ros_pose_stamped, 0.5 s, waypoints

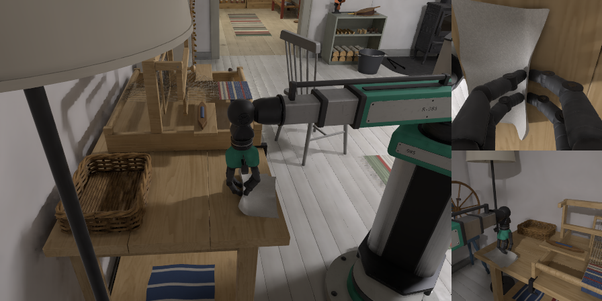R 528 -399 743, -3 3 -100, 71 -70 -5, 0, tips 18 -7 146, 18 9 145, -18 4 144, -18 -12 144. Camera 1138 65 1358, -64 -55 -54, -66 75 1
pose: {position: {x: 0.5284, y: -0.3987, z: 0.7430}, orientation: {x: -0.922, y: -0.388, z: 0.008, w: 0.022}}
gripper: {position: 0.0000}
thumb: {thumb_x: 0.0183, thumb_y: -0.0073, thumb_z: 0.1459}
index: {index_x: 0.0184, index_y: 0.0086, index_z: 0.1454}
middle: {middle_x: -0.0184, middle_y: 0.0038, middle_z: 0.1440}
ring: {ring_x: -0.0184, ring_y: -0.0123, ring_z: 0.1441}

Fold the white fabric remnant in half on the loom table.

pose: {position: {x: 0.5774, y: -0.4473, z: 0.7436}, orientation: {x: -0.921, y: -0.387, z: 0.020, w: 0.046}}
thumb: {thumb_x: 0.0182, thumb_y: 0.0031, thumb_z: 0.1408}
index: {index_x: 0.0184, index_y: -0.0060, index_z: 0.1387}
middle: {middle_x: -0.0184, middle_y: -0.0059, middle_z: 0.1390}
ring: {ring_x: -0.0184, ring_y: -0.0040, ring_z: 0.1401}
